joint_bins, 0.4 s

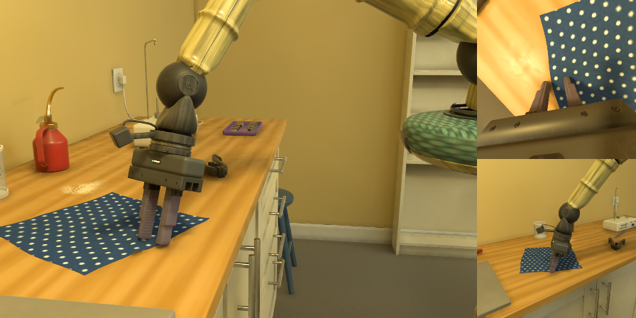R joints -9 56 20 93 -13 20 -32, 590 265 15, 14 27 -95, 89 -46 0, 29. Torso joints 762. Camera 357 917 293, 16 -96 -23, -99 -16 0

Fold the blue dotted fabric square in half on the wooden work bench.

128 128 128 128 128 127 128 51 128
